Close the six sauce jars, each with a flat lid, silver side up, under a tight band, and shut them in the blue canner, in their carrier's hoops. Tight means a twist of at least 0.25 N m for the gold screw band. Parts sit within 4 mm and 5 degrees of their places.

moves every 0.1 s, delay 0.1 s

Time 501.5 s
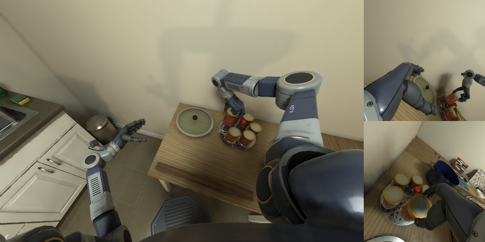C552 R576637375503600501587498451062t516509624i524588626m506585625r490543556l478542551e584557325 L452626338596507525526500403096t516512622i521394624m504394625r488393621l472395602e448633233

R499526499
R499523499
R500519499e491511503
R500516499
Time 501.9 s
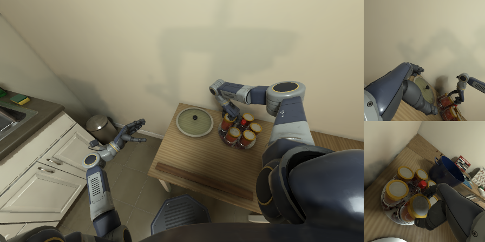C552 R576650375504600501587497451062t516509624i523588626m506585625r490543556l478541551e581566326 L452626338596507525526500403096t516512622i521394624m504394625r488393621l472395602e448633233

R500512499t501535493i497480498m501485497
R500509499
R500505499
R499503498
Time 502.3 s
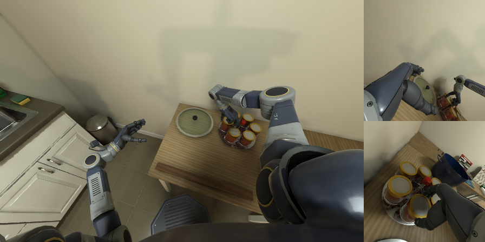C552 R576657375504600501587497451062t516509624i523588626m506585625r490543556l478541551e579570326 L452627338596507525526500403096t516512622i521394624m504394625r488393621l472395602e448633233

hold
hold
hold
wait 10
Re503510496
